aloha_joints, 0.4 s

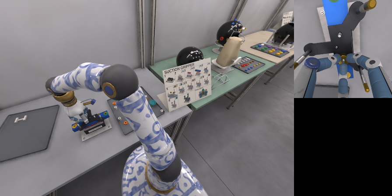R joints -13 29 25 89 -13 65 -101, 480 254 118, 0 0 -100, -79 61 0, 10, tips 0 -13 146, 13 8 146, -10 6 145. Torso joints 513. Base. Head -30 47. Camera 9 112 657, 59 -34 -73, -50 -87 0
[-0.228, 0.501, 0.437, 1.554, -0.224, 1.142, -1.771, 0.07, 0.000, -0.013, 0.146, 0.013, 0.008, 0.146, -0.010, 0.006, 0.145, 0.513, 0.000, 0.000, 0.000, -0.524, 0.819]

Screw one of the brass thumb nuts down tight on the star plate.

[-0.231, 0.493, 0.430, 1.564, -0.219, 1.134, -1.736, 0.11, 0.000, 0.010, 0.131, -0.016, -0.009, 0.124, 0.017, -0.010, 0.124, 0.513, 0.000, 0.000, 0.000, -0.524, 0.819]
